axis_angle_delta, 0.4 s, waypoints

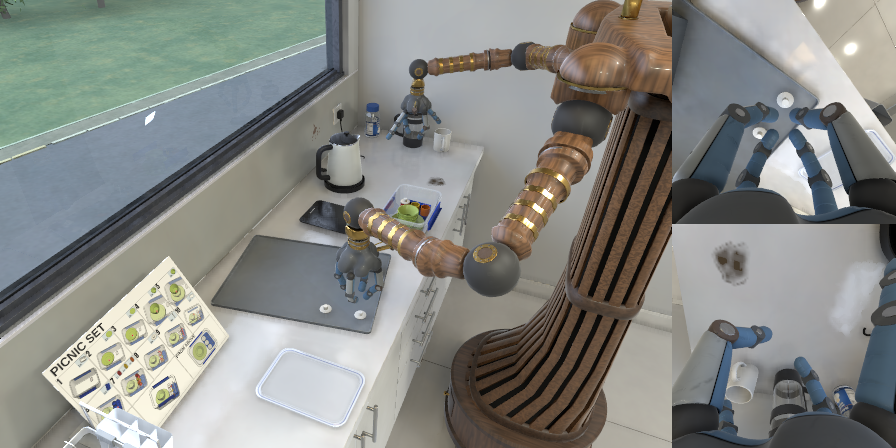R 695 -538 169, -1 2 -100, 85 -53 -2, 53, tips 0 -37 179, 146 0 158, 0 36 179, -146 0 157. L 552 454 105, 0 -1 -100, -100 -1 0, 30, tips 0 25 179, 25 0 179, 0 -25 179, -25 0 179. Base. Camera 151 1445 1102, 35 -74 -57, -91 -42 -2

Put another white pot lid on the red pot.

right position: 0.0 0.0 0.0; gripper: 5.3; thumb: 0.0 0.0 0.0; index: 0.1 0.0 0.0; middle: 0.0 0.0 0.0; ring: 0.0 0.0 0.0
left position: -0.7 -0.4 -7.4; rotation: 0.67 0.03 -0.74 0.7; thumb: 0.0 0.0 0.0; index: 0.0 0.0 0.0; middle: 0.0 0.0 0.0; ring: 0.0 0.0 0.0
base: 0.0 0.0 0.0
